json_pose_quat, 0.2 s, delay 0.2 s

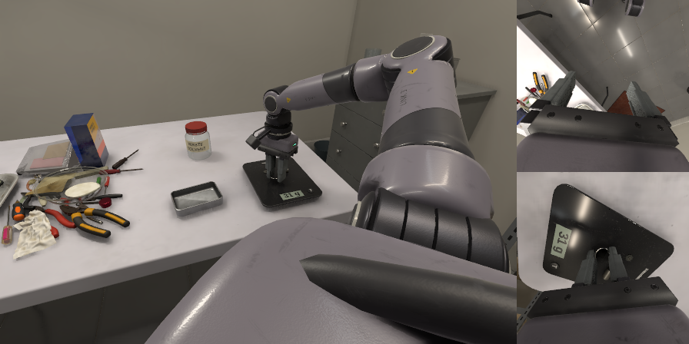R 318 -631 39, 0 0 -100, 99 -14 0, 24. L 403 -6 292, 0 0 -100, 0 100 0, 94. Camera 98 -80 434, 37 -75 -55, -89 -45 0
{"right": {"position": [0.318, -0.631, 0.039], "rotation": [0.001, 0.756, 0.655, -0.001], "gripper": 0.024}, "left": {"position": [0.403, -0.006, 0.292], "rotation": [0.000, 0.000, 1.000, 0.000], "gripper": 0.094}}

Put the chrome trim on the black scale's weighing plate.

{"right": {"position": [0.318, -0.631, 0.032], "gripper": 0.037}}
